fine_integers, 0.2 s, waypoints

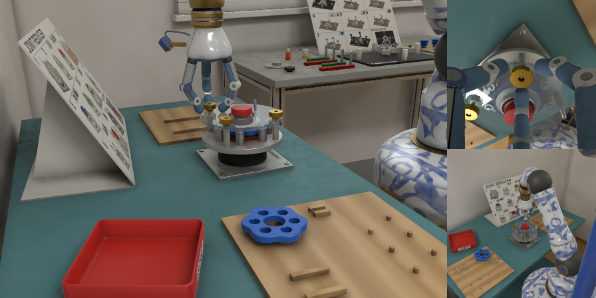R 490 -196 111, 1 0 -100, -94 -33 -1, 34, tips 0 -25 146, 22 12 147, -22 13 146. Base. Camera 758 666 361, -30 -88 -36, -94 33 -3
48954,-19627,11077,-25611,18117,-78,3408,0,-2494,14607,2171,1244,14651,-2166,1278,14628,0,0,0

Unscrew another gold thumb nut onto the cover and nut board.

48997,-19615,11042,-25610,18140,-60,3406,0,-2496,14603,2142,1215,14664,-2228,1240,14629,-2,0,0
